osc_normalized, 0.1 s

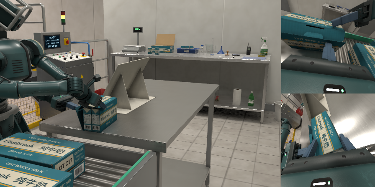R 571 -203 125, 14 84 -53, 91 -32 -27, 73. L 475 -165 84, 93 -26 -27, -27 -96 1, 0. Base. Camera 945 -1456 471, -13 96 -23, 99 14 0

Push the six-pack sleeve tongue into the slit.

[0.000, 0.000, 0.000, 0.000, 0.000, 0.000, -0.32, 0.010, -0.001, 0.001, 0.000, 0.000, 0.000, 0.99, 0.000, 0.000, 0.000]
